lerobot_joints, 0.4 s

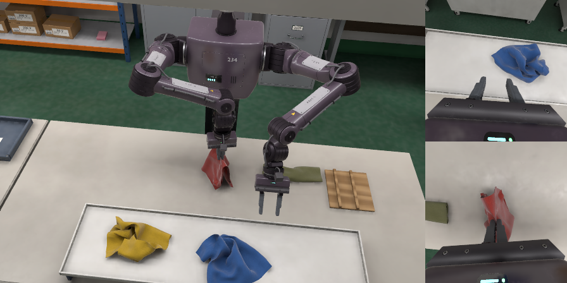R joints 105 8 -109 115 -69 6 3, 334 20 934, 0 0 -100, 22 -98 0, 3. L joints 113 42 -123 101 -51 -16 -33, 625 204 1004, 58 0 -82, 1 -100 1, 45. Torso joints 749. Base. Camera 1406 46 2130, -69 -4 -72, -9 100 3
{"right_j1.pos": 104.8, "right_j2.pos": 7.9, "right_j3.pos": -108.9, "right_j4.pos": 114.7, "right_j5.pos": -68.9, "right_j6.pos": 6.2, "right_j7.pos": 3.0, "right_grip.pos": 2, "left_j1.pos": 113.5, "left_j2.pos": 42.4, "left_j3.pos": -122.5, "left_j4.pos": 101.3, "left_j5.pos": -51.4, "left_j6.pos": -16.2, "left_j7.pos": -33.3, "left_grip.pos": 41, "t1.pos": 748.5, "forward.pos": 0.0, "left.pos": 0.0, "turn_left.pos": 0.0}

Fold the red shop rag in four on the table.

{"right_j1.pos": 109.7, "right_j2.pos": 6.9, "right_j3.pos": -107.1, "right_j4.pos": 115.6, "right_j5.pos": -68.6, "right_j6.pos": 11.2, "right_j7.pos": 5.4, "right_grip.pos": 1, "left_j1.pos": 113.7, "left_j2.pos": 42.4, "left_j3.pos": -122.5, "left_j4.pos": 101.4, "left_j5.pos": -51.6, "left_j6.pos": -16.1, "left_j7.pos": -33.3, "left_grip.pos": 41, "t1.pos": 746.2, "forward.pos": 0.0, "left.pos": 0.0, "turn_left.pos": 0.0}
